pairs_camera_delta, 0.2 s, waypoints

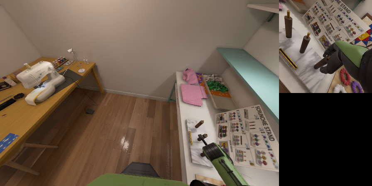R 452 393 607, -1 67 74, 99 -7 8, 39, tips 15 20 125, 24 74 125, 6 73 125, -10 41 66. Base. Head 5 48. Camera 1581, 0 -67 -74

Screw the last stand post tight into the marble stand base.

position x=+0 y=+0 z=+0 rotation rx=+0.0 ry=-6.7 rz=-7.4 grip=+1 thumb thumb_x=+1 thumb_y=-1 thumb_z=+0 index index_x=+0 index_y=+0 index_z=+0 middle middle_x=+0 middle_y=-1 middle_z=+0 ring ring_x=+0 ring_y=+0 ring_z=+0 | base forward=+0 left=+0 turn_left=+0.0 | head pan=+0.0 tilt=+0.2
